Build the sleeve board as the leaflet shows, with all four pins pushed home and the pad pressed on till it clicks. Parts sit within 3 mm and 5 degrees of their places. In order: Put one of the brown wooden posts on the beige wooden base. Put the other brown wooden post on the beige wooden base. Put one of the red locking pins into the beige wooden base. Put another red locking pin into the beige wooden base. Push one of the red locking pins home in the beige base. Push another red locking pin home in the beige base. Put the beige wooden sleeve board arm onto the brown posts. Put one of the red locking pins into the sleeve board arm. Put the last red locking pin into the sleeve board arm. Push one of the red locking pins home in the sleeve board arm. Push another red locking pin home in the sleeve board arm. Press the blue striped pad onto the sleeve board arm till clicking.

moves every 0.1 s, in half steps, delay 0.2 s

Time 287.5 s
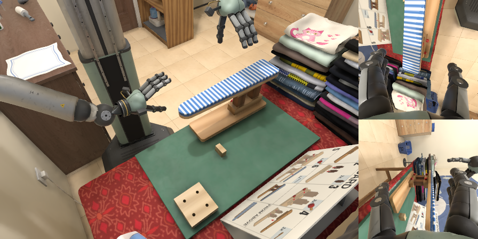C550 R475644405582517555514401510126t500424645i523574646m500574646r477574647e366571354 L540604426521593469449537577126t500576645i523426647m500426646r477426646e549490505

done
